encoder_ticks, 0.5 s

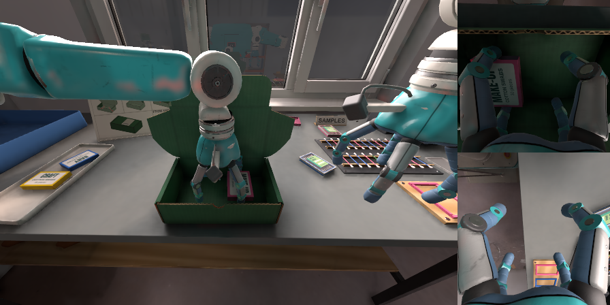R joints 51 59 -54 130 74 -96 122, 340 -235 877, 0 -1 -100, 70 -72 0, 97, tips 0 -55 123, 55 0 123, 0 55 123, -55 0 123. L joints 67 19 -74 88 67 -86 35, 406 20 789, -1 0 -100, -71 70 1, 103, tips 0 54 125, 62 0 124, 0 -62 124, -51 0 126. Torso joints 432. Base. Head 0 35. Camera 165 0 1042, 82 0 -57, 0 -100 0
2623,2722,1434,3525,2892,956,3432,97,0,-55,123,55,0,123,0,55,123,-55,0,123,2808,2268,1202,3050,2816,1074,2452,103,0,54,125,62,0,124,0,-62,124,-51,0,126,432,0,0,2048,2047,2446

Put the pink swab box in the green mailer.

2623,2721,1434,3524,2893,956,3431,98,0,-56,123,56,0,123,0,56,123,-56,0,123,2779,2249,1179,3007,2785,1110,2432,101,0,61,125,59,0,125,0,-59,125,-59,0,125,432,0,0,2048,2048,2446
